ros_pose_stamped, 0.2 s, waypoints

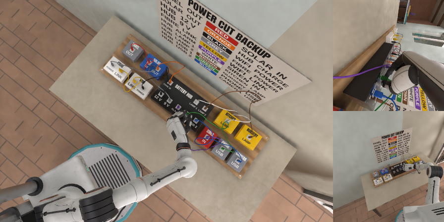R 762 83 105, 80 32 -50, -38 93 0, 2, tips 26 49 176, 26 80 178, 9 64 89, -15 61 79, -31 59 72. Base. Camera 592 -3 1277, 7 13 -99, 86 -51 0
pose: {position: {x: 0.7621, y: 0.0834, z: 0.1047}, orientation: {x: -0.167, y: 0.850, z: 0.093, w: 0.490}}
gripper: {position: 0.0019}
thumb: {thumb_x: 0.0265, thumb_y: 0.0487, thumb_z: 0.1763}
index: {index_x: 0.0258, index_y: 0.0796, index_z: 0.1778}
middle: {middle_x: 0.0093, middle_y: 0.0642, middle_z: 0.0886}
ring: {ring_x: -0.0147, ring_y: 0.0606, ring_z: 0.0793}
little: {little_x: -0.0310, little_y: 0.0590, little_z: 0.0719}
base: {forward: 0.0000, left: 0.0000, turn_left: 0.000}

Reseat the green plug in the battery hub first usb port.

pose: {position: {x: 0.7621, y: 0.0839, z: 0.1084}, orientation: {x: -0.166, y: 0.850, z: 0.094, w: 0.491}}
gripper: {position: 0.0000}
thumb: {thumb_x: 0.0314, thumb_y: 0.0744, thumb_z: 0.1670}
index: {index_x: 0.0278, index_y: 0.0543, index_z: 0.1669}
middle: {middle_x: 0.0093, middle_y: 0.0642, middle_z: 0.0885}
ring: {ring_x: -0.0142, ring_y: 0.0606, ring_z: 0.0795}
little: {little_x: -0.0303, little_y: 0.0589, little_z: 0.0718}
base: {forward: -0.0002, left: -0.0001, turn_left: 0.000}
